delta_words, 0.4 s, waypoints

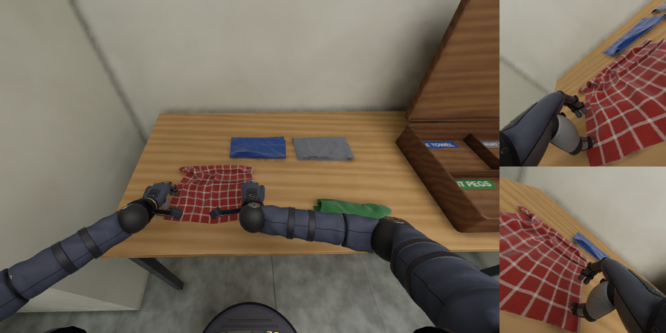R -7 640 379, 0 97 24, -1 -24 97, 42, tips 15 18 125, 24 75 126, 7 75 125, -10 41 66, -22 39 59. L -280 639 376, 0 97 24, 1 24 -97, 42, tips 15 -18 125, 24 -75 125, 7 -75 125, -10 -40 66, -21 -39 59. Base. Head 0 50. Camera 681, 0 77 64, 100 0 0

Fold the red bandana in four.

R left 1 down 6 away 14 open 1t500499500m500500500r500500500l500500499 L right 1 down 6 away 13 close 1t500500500i500500500m500500500r500500499l500500499 B500500500 E500501
